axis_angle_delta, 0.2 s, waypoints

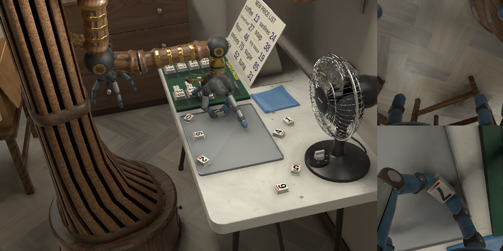R 440 -256 764, -1 4 -100, 98 22 0, 34, tips 0 -26 179, 146 0 157, 0 27 179, -146 0 157. L 198 419 567, 0 0 -100, 0 -100 0, 195, tips 0 110 179, 110 0 179, 0 -110 179, -110 0 179. Base. Camera -242 -1572 1774, 31 75 -58, 90 -44 -8

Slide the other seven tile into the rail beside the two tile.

right gripper: 1.6; thumb: 0.0 1.3 -0.8; index: -0.6 0.0 0.5; middle: 0.0 -2.0 -1.1; ring: 0.7 0.0 0.5
left position: 0.0 0.0 0.0; rotation: 0.72 -0.69 -0.01 0.1
base: 0.0 0.0 0.0
